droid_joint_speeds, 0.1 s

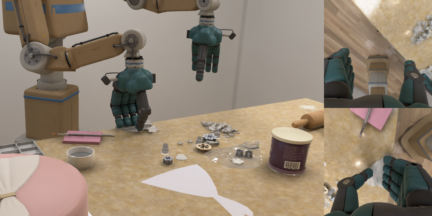R joints 15 20 96 18 -107 -129, 489 -350 32, 6 -6 -100, -71 70 -8, 29, tips 0 -29 180, 43 26 183, 14 26 183, -14 26 183, -43 26 183. L joints 71 -7 30 8 -96 114, 664 -9 156, 0 0 -100, 0 -100 0, 156, tips 0 97 180, 43 -93 183, 14 -93 183, -14 -93 183, -43 -93 183. Torso joints 691. Camera 815 -1515 456, -19 94 -30, 97 22 6

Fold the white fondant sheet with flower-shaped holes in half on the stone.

[0.00, 0.00, 0.00, 0.00, 0.00, 0.00, 0.80, 0.000, 0.000, 0.000, 0.000, 0.000, 0.000, 0.000, 0.000, 0.000, 0.000, 0.000, 0.000, 0.000, 0.000, 0.000, 0.00, 0.00, 0.00, 0.00, 0.00, 0.00, 0.00, 0.000, 0.000, 0.000, 0.000, 0.000, 0.000, 0.000, 0.000, 0.000, 0.000, 0.000, 0.000, 0.000, 0.000, 0.000, 0.000]
